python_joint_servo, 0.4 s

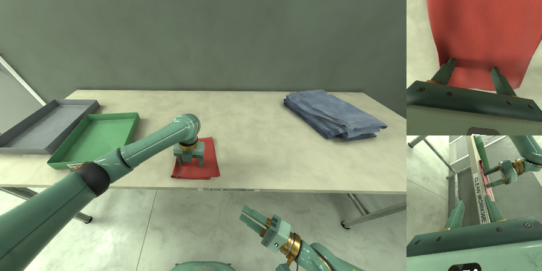R joints -11 60 -44 120 -141 -25 -84, 303 -142 792, 60 79 -13, 21 0 98, 44. L joints 63 14 -63 90 100 -130 -77, 490 52 816, 0 0 -100, -11 -99 0, 75. Torso joints 272. Base. Head 0 46. Camera 174 0 1309, 70 0 -72, 0 -100 0
right.servo_j([-0.195, 1.046, -0.774, 2.095, -2.462, -0.441, -1.463])
right.gripper.move(0.044)
left.servo_j([1.102, 0.251, -1.099, 1.576, 1.743, -2.264, -1.345])
left.gripper.move(0.075)
torso.move(0.272)
base.move(0.000, 0.000, 0.000)
head.move(0.000, 0.798)

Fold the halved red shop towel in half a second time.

right.servo_j([-0.195, 1.046, -0.773, 2.095, -2.462, -0.440, -1.464])
left.servo_j([1.095, 0.258, -1.106, 1.595, 1.747, -2.267, -1.351])
head.move(0.000, 0.799)
